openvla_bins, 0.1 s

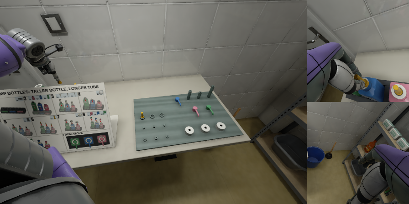R 542 123 87, 0 70 72, 60 -57 56, 96, tips 15 -12 123, 21 106 124, 4 106 125, -13 107 122. L -482 -121 600, 0 68 73, 71 51 -48, 0, tips 15 -37 124, 16 -58 125, 7 -44 64, -11 -42 58. Base. Head 37 46. Camera 557, 0 -70 -72

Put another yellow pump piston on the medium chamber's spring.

128 128 128 128 128 128 255 128 128 128 128 128 128 128 128 128 128 128 128 122 129 130 128 127 127 0 128 128 128 128 128 128 128 128 128 128 128 128 128 128 128 128 128
